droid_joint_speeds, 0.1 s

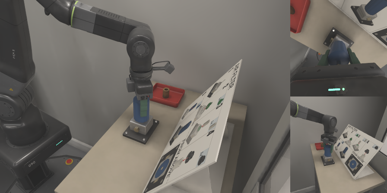R joints -33 27 81 0 72 166, 499 208 987, 0 0 -100, 73 -69 0, 53. Torso joints 384. Camera 815 -247 1443, -44 67 -60, 83 55 0

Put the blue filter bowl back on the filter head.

[0.00, 0.00, 0.00, 0.00, 0.00, 0.00, 0.40, 0.000]
